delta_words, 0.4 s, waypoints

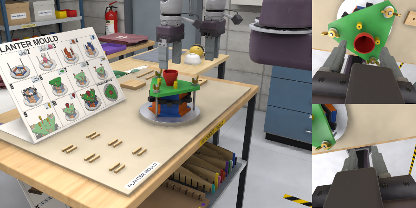R 196 271 1114, 0 100 0, 54 0 84, 32. L 47 274 1033, 0 100 0, 55 0 84, 71. Base. Camera 467, 0 38 93, 100 0 0

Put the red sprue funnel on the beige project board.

R right 0 L down 39 tipaway 0 B500500500
